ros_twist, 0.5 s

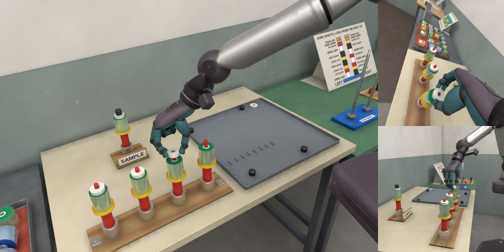R 264 548 197, -5 2 -100, 18 98 1, 28, tips 15 23 124, 24 65 126, 6 67 125, -10 42 58, -21 41 53. Base. Camera -308 597 628, 83 -14 -53, -21 -97 -7

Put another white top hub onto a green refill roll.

twist: {linear: {x: -0.001, y: 0.000, z: -0.027}, angular: {x: 0.00, y: 0.00, z: 0.00}}
gripper: {position: 0.013}
thumb: {thumb_x: 0.000, thumb_y: 0.000, thumb_z: 0.000}
index: {index_x: 0.000, index_y: 0.000, index_z: 0.000}
middle: {middle_x: 0.000, middle_y: 0.000, middle_z: 0.000}
ring: {ring_x: 0.000, ring_y: 0.000, ring_z: 0.000}
little: {little_x: 0.000, little_y: 0.000, little_z: 0.000}
cmd_vel: {linear: {x: 0.000, y: 0.000}, angular: {z: 0.000}}
